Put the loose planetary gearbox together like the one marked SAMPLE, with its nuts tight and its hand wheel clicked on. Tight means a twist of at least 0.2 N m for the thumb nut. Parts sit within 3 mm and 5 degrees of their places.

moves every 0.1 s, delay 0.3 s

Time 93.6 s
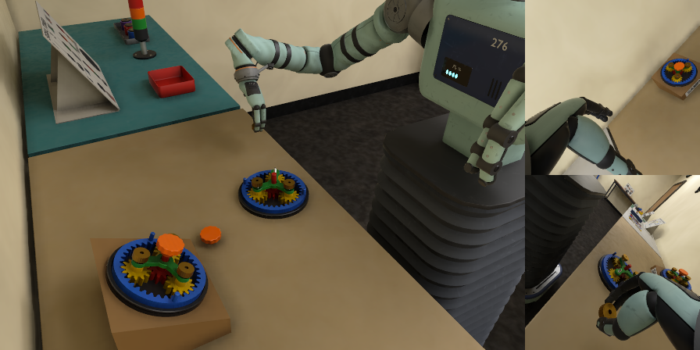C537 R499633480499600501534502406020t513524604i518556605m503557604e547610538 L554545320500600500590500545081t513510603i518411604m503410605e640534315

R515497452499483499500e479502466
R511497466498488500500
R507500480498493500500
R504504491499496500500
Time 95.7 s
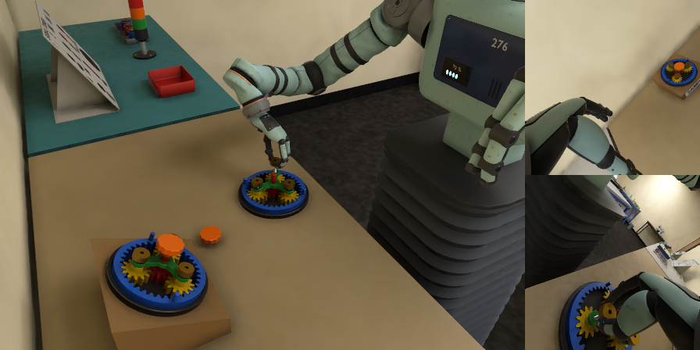C537 R508636450499600500566500425020t513524604i518556605m503557604e536614518 L554545320500600500590500545081t513510603i518411604m503410605e640535315

R500504501
R500504501t499508498i500494499m500497499
R500505501
R500503501
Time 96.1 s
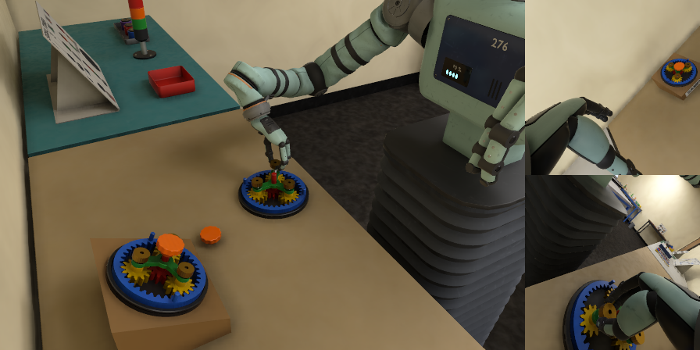C537 R508638450499600501566501425020t513524604i518556605m503557604e537615518 L554545320500600500590500545081t513510603i518411604m503410605e640535315

hold
R501499501
hold
R500499501
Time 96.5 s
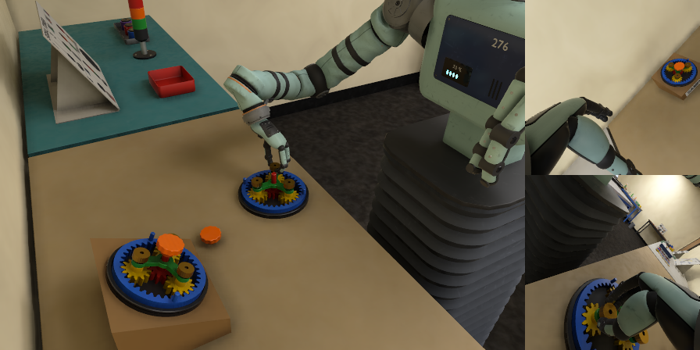C537 R508640450499600501566501425019t512524604i518556605m503557604e537615517 L554545320500600500590500545081t513510603i518411604m503410605e640535315

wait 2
Rt501508498
hold
Li499500500m500510501
Li497500500m500537490
Li496500500m501549469
Li496500500m502537462
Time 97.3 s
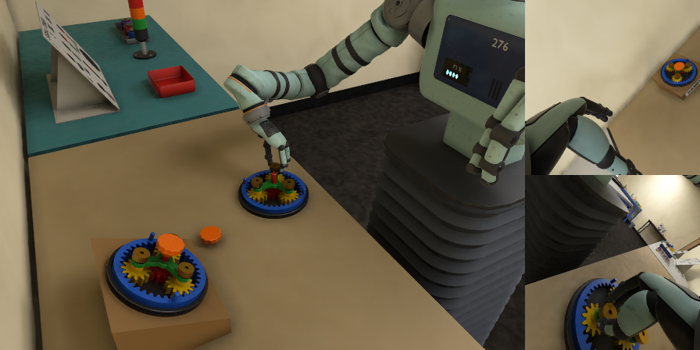C537 R508640450499600501566501425019t512524604i518556605m503557604e537615517 L554545320500600500590500545081t513510603i518411604m503410605e640535315

Lm501517471
Lm501504487
Lm500502494
Lm500500496
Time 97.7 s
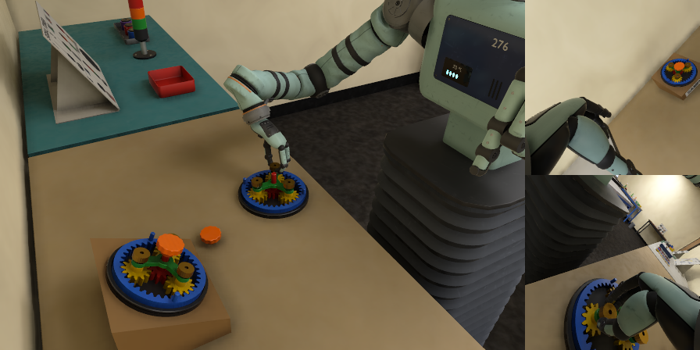C537 R508640450499600501566501425019t512524604i518556605m503557604e537615517 L554545320500600500590500545063t513510603i514411604m504459578e640535315

Rt501504499i499497499m500498499 L501500500t500495501i500505501
R501498501t500501500i500499500m500499500 L500502499t500490501i500511501
Rt500499500i500501500m500501500 L498510498502502500500t500488501i500512501
R500498501t500498500i500502500m500502500 L494523499505504501500t500487500i500508499
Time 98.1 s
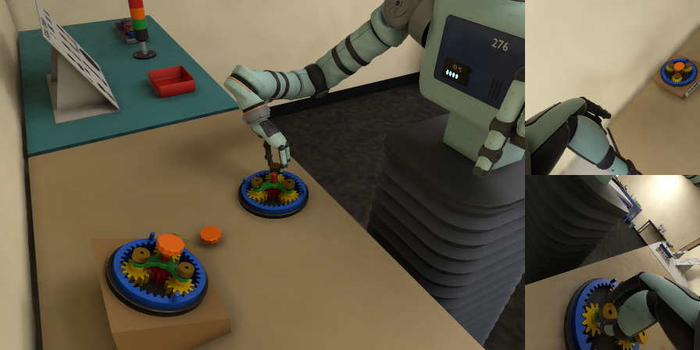C537 R508640450499600501566501425019t512524604i518556605m503557604e537615517 L554545320500600500590500544060t513510603i513413604m505463563e640535315

R500498500499495499500t500498500i500502500m500502500 L488535506507505501500t500488500i500508499
R500500499498483497500t500497500i500502500m500503500 L480543517508506502500t500488500i500510500
R499501499497473496500t500495500i500504500m500504500 L474545526509507502500t500488500i500512500
R499500499497470496500t501495500i500504500 L473543532510508502500t500490500i500512500
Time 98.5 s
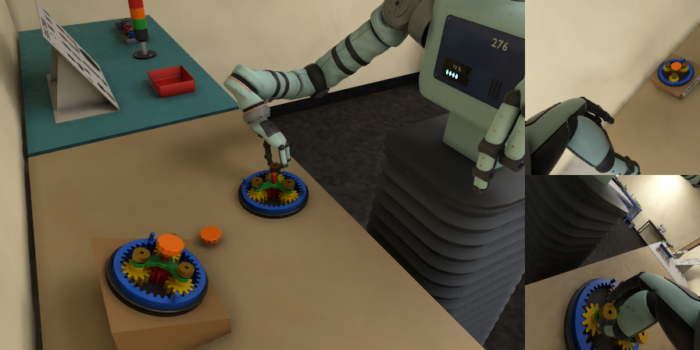C537 R508639450499600500567501425023t512522604i518558605m503558604e537615517 L552553320500600505591498541039t513496605i513427606m505463563e641539314

R499499500498471496500t501496500 L475541537510508502500t500491500i500513500
R500499500498471496500i500502500e476475487 L477538540510507502500t500491500i501513500
R502498500499471496500m501501500e474469487 L478535543510507502500t500490500i500506500
R501498501499471496500m501501500e476467484 L477534544510508502500t500495500i500504499
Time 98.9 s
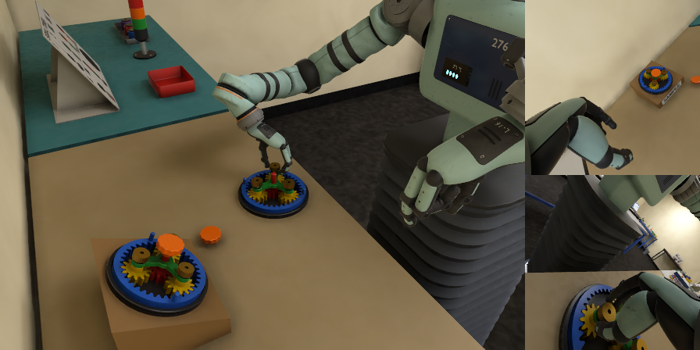C537 R508640449506600497590494457032t512517604i518562605m503562604e528607512 L541573332499598519595495530018t513483605i513440606m505463563e632548312

R500498501499477497500m500501500 L477533545510508502500t501488496i502514495m500500498
R500498501500489499500m500500501e491487491 L477533546510508502500t500497500i500502500m501500500
L477534547510508502500t500494499i500504499
R501499502500500500500 L478533548510507503500t501485494i502512494m500500498
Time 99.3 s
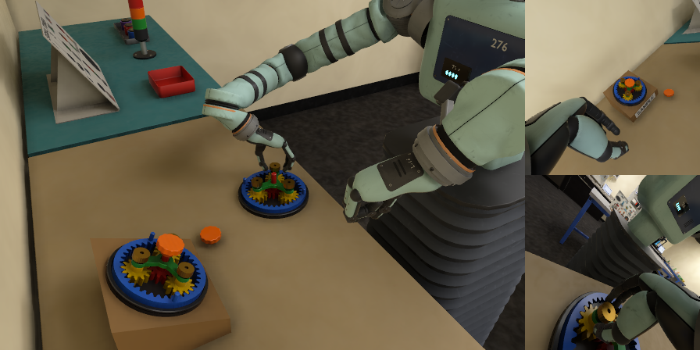C537 R508640449513599499599487500035t513516604i518563605m504563604e518595506 L530589351500594534598493518004t513473605i513450605m505463563e620560313

L479534549510507503500t500501501i500498501m499500500
R501499500500500500500 L481535548510507502500t500493498i501506498m500500499
L482534548510507502500t499504502i499495502m500500501
R501498500 L483533549510507502500m500500501
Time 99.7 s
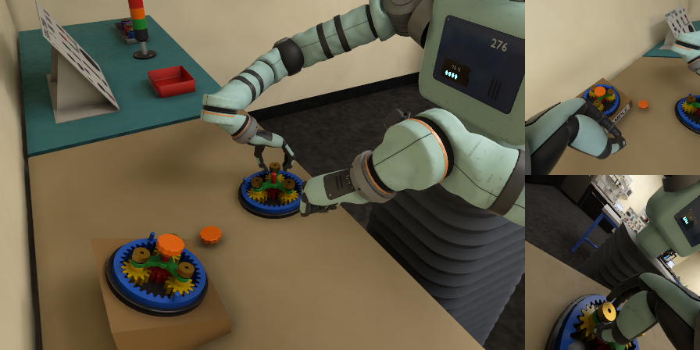C537 R508640450513599500599487506035t513516604i518563605m503563605e517594506 L520604372503588548600494505000t513465603i514458603m506463561e607576319

L485533550510508503500
L488535550510508503500
L490536550508506502500
L489535549505503501500
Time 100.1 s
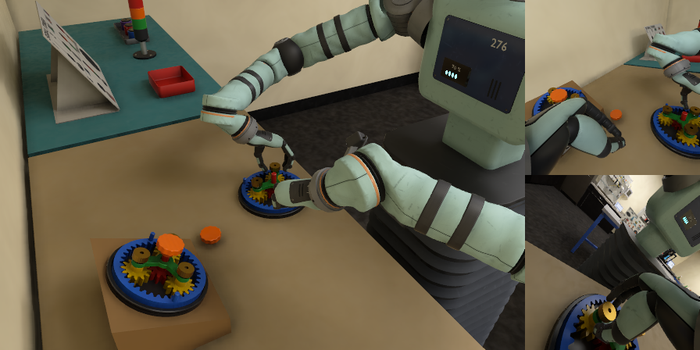C537 R508640449513599500599487506035t513516604i518563605m503563605e517594505 L512620393508580560600496493000t512469605i514453605m505463562e596591331

L490531545502501501500
L495525540
L499519533
L501513524
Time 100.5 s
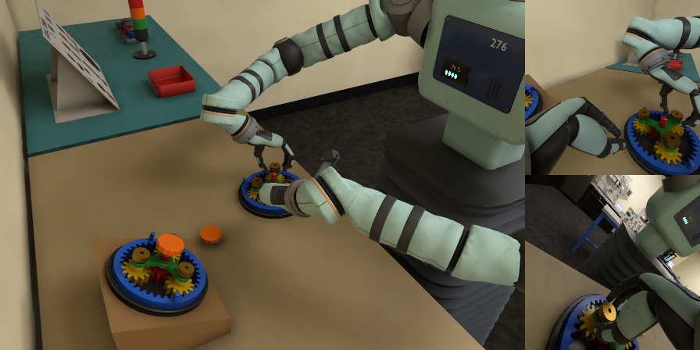C537 R508640450513599500599487506035t513516604i518563605m503563605e517594506 L507635415512573567599499484000t512470605i513452605m505463562e589603347

L502508515
L502504508
L502501503
hold
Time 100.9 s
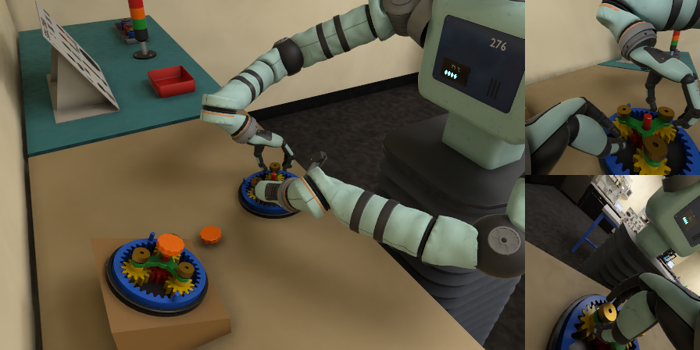C537 R508640450513599500599487506035t513516604i518563605m503563605e517594505 L506643427511573567599499484000t512470605i513452605m505463562e587607354

hold
hold
hold
L502498500
R502499499 L503497500
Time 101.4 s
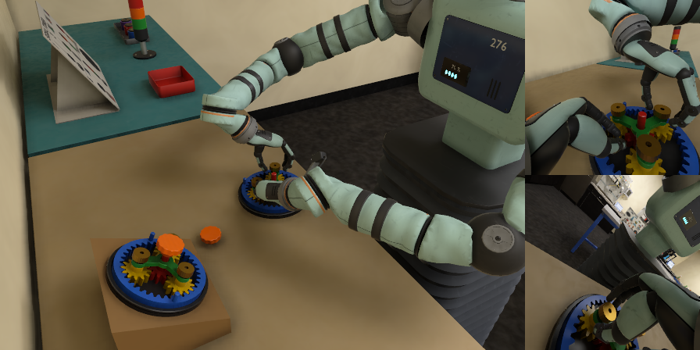C537 R508640450514599500599487506035t513516604i518563605m503563605e517594505 L506645429511573567599499485000t512470605i513452605m505463562e586608355

hold
R502498499
hold
hold
hold
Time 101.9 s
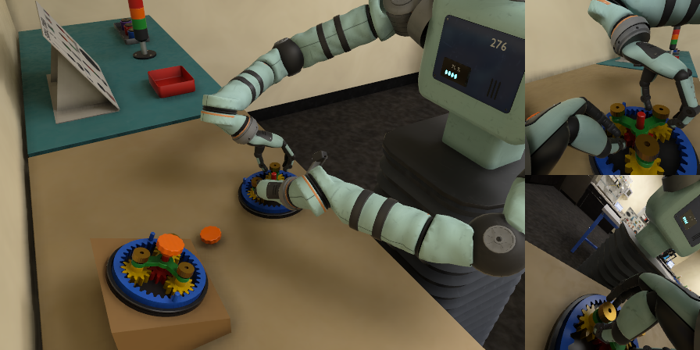C537 R508640449514599500599486506035t513516604i518563605m503563605e517594505 L507644430511573567599500484000t512470605i513452605m505463562e587608355

L500500499
L499502498501500500500
L500503499
L501503500
L501503500
L502503500
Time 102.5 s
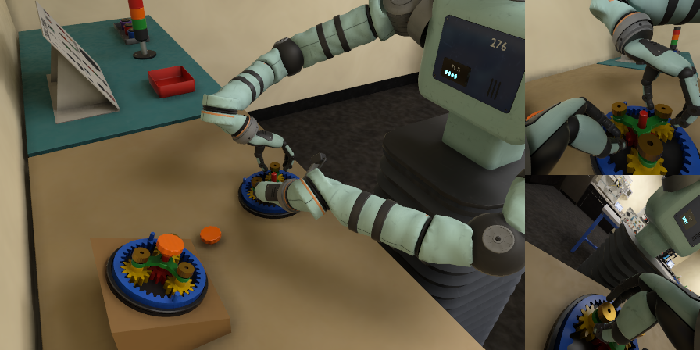C537 R508640449513599500599487506035t513516604i518563605m503563605e517594505 L506646429511573568599499484000t512470605i513452605m505463562e587608356

L501503500
L501503499
L501503499
L501502500
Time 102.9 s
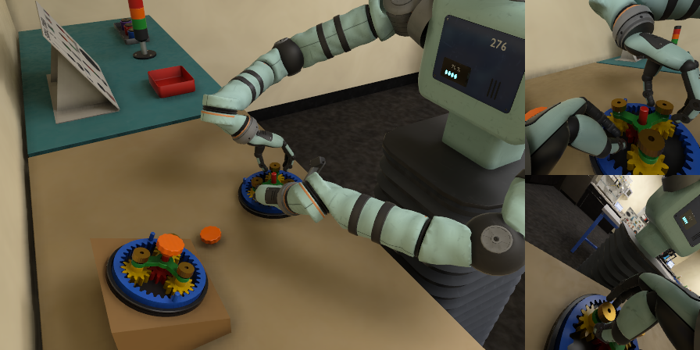C537 R508640449513599500599487506035t513516604i518563605m503563605e517594505 L506647429511573568599499484000t512470605i513452605m505463562e587609356

L501502501
L501503500
L501504500
L502498500
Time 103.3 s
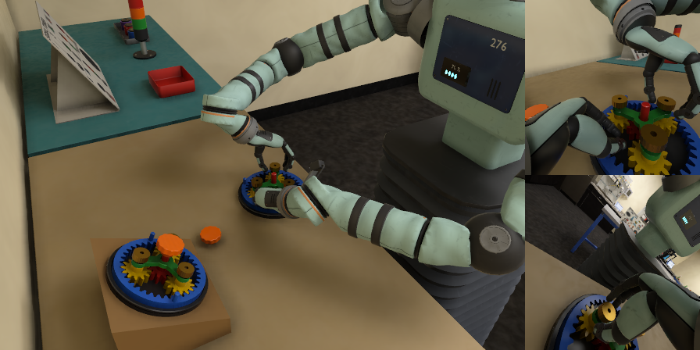C537 R508640449513599500599487506035t513516604i518563605m503563605e517594505 L506650429511573568599499484000t512470605i513452605m505463562e587609357

L502497501
hold
hold
hold
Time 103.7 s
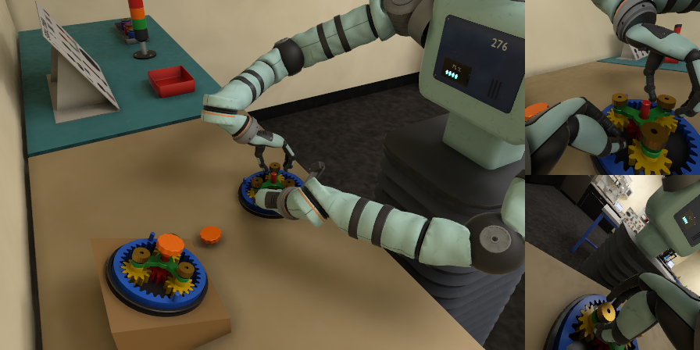C537 R508640449513599500599487506035t513516604i518563605m503563605e517594505 L506650429511573568599500484000t513469605i513452605m505463562e587609358

Lt500500499
hold
L501502500
L501505500
L502506499
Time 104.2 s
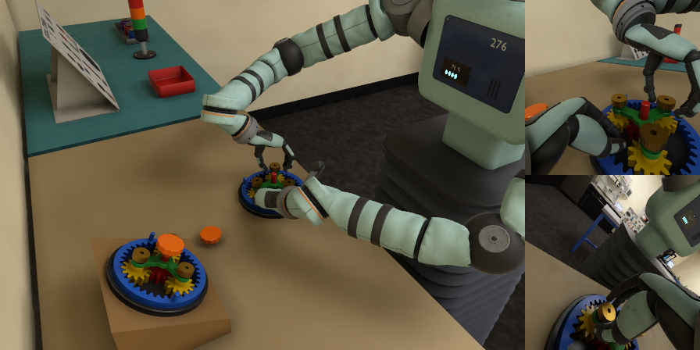C537 R508640449513599500599487506035t513516604i518563605m503563605e517594505 L506650429511573568599499484000t513469604i513452605m505463562e587609358

L502507500
L502508500t498500501i499499500
Lt497500501i499498500
L502508500
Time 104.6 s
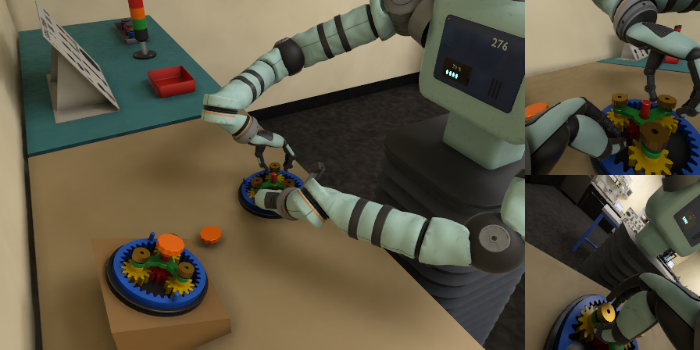C537 R509640449513599500599487506035t513516604i518563605m503563605e517594505 L505650429510572568599500485000t514470604i514453605m505463562e587610358

hold
Lt495501500i499498501
Lt495502500
Lt494502500
R498497501 L502509500i498497501
R498496502e497494501 Lt493502500
Re497493502 Li498496501
Rt500503500i500496500m500496500 Lt492502500m501500501
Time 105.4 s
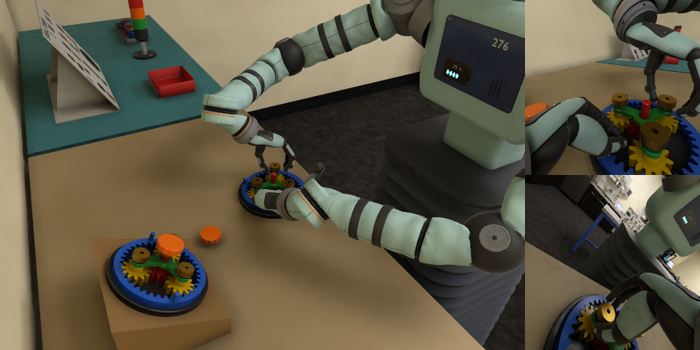C537 R508640449513599500599487506035t513516604i518563605m503563605e517593505 L505650429510572568599501485000t515469605i514453605m505463562e587610358

R499498500t500509500i500491500m500490500
R499498499t500501500i500499500m500499500 Lt492502500i498495501
Rt500506499i499497499m500498499 Lt491502500
R500499499500503500500t501510498i499494499m500497499 Li498495501
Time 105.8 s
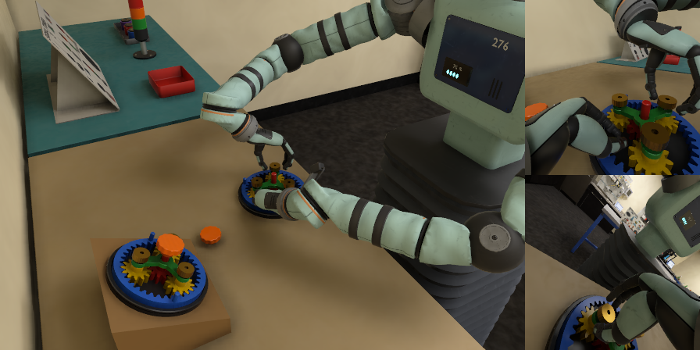C537 R508639450513599500599487506031t513517604i518561605m503561606e516592506 L505650429510572569599501485000t515469605i514453605m505464562e587610358

R500499500500511500500t501514497i500491498m500494498 Li498495501
R501500501500523500500m500496499 Lt490503499
R501500501500540500500i500492498m500497499 Li498494501m499500500
R501500501500553500500t502512497 Lt489503499
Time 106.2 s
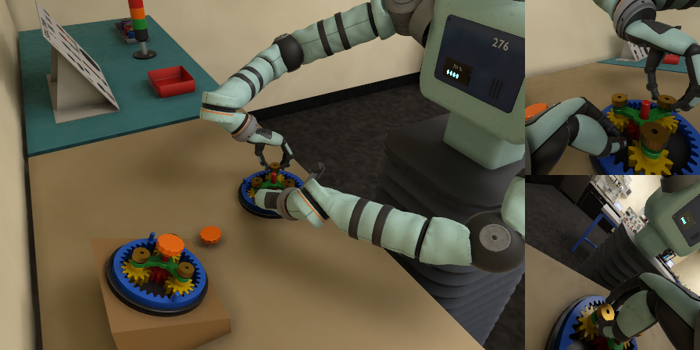C537 R508639450513599500599487504022t513522604i517557605m503557605e516592506 L505650429510572568599501484000t515469605i513453605m506464563e587610358

R502500502500558500500 L502508500i498494502
R502499501499559500500t504512497m500498500 Lt494499500i499499501
R502499501499559500500 Lt498491497i501508497m501500498
R502500501499559500500e541511539 Lt500483493i503515493m501500497
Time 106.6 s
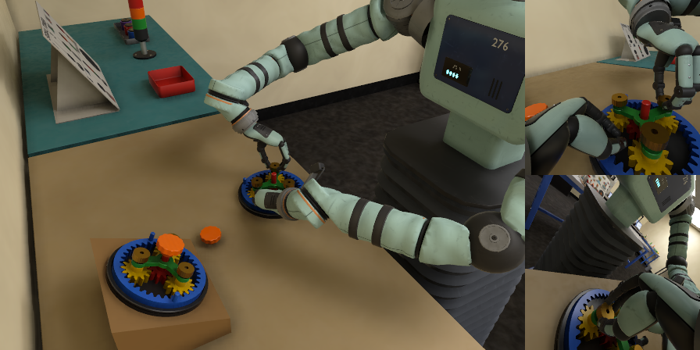C537 R508639450510599493580488441018t511524604i518555605m503554604e527599525 L505650429510572568599500485000t514470604i514453605m505464563e587610358

R503500500499559500500t504512497i499492498e539514528 Lt500485495i503513495
R504500499499557501500t502511497i499492498m500496499e537522514 Lt499505502i499495502m500500501
R504500498499557501500e539537495 L503508499
R502498498499553501500t501506499i500495499m500498500e538545478 L503508499t498508502i498495501m500500502
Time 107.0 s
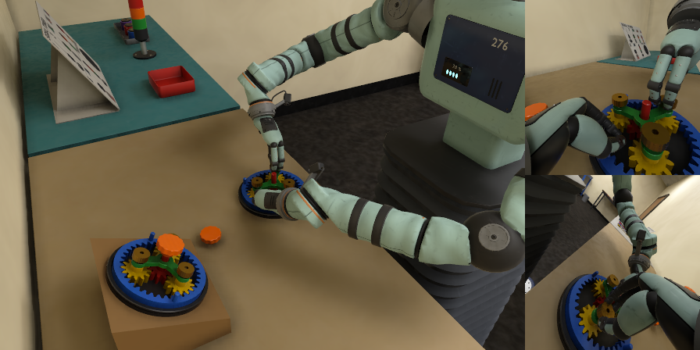C537 R507639450502599488514488402016t512526604i518555605m503554605e539602539 L505650429510573568599500485000t514465603i515457604m505463561e587610358

R500497499499541501500t502501500i500499500m500501500 L502509499t497508502i499495501m500500502
R500496498499520501500t501498500i500502500m500503500 Lt496507502i498495501
R500493499500484501500t501498500i500503500m500505500 Lt495508502m501500501
R500490500501455500500t502498500i500503500m500504500e465453532 Lt495509502i498494501
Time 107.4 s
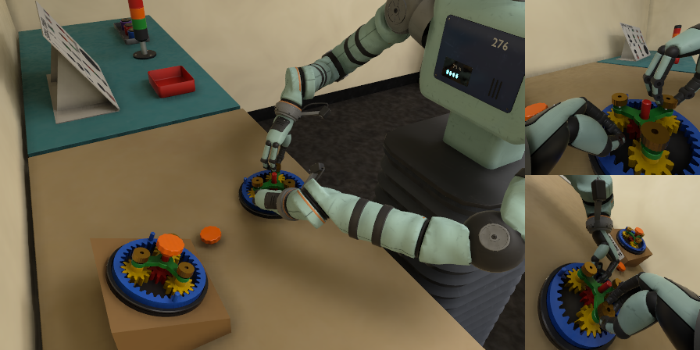C537 R508639451491599491431488429013t511528603i518554605m503552605e558619535 L505651429510573568599501485000t516465603i515455605m505464562e587610359

R498493502501446500500t501499500i500503500m500503500e461449524 Lt494509503i497494502
R496496501499446499500t501494500i500505500m500506500e464461507 Lt494510503
R495497499499445499500t500493500e466477489 L502510499t493510502i497493502m500499500
R496499498499444499500e465489473 L502510499t492511502i497492502
